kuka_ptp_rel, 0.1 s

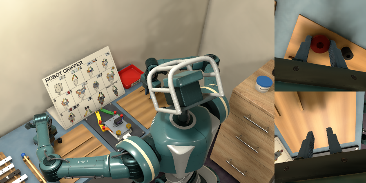R joints 81 54 -83 112 -95 91 -33, 423 -228 109, 0 0 -100, -100 0 0, 28. L joints 76 50 -86 74 -97 80 -140, 537 348 25, 0 0 -100, 27 -96 0, 38. Torso joints 383. Base. Camera -429 694 1386, 51 -49 -71, -67 -74 3

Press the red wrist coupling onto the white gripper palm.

R: PTP_REL {A1 -0.01, A2 0.05, A3 0.01, A4 0.06, A5 0.00, A6 -0.02, A7 0.00}
L: PTP_REL {A1 0.97, A2 0.32, A3 0.27, A4 0.83, A5 0.26, A6 1.20, A7 0.42}
L: GRIP(30.3)
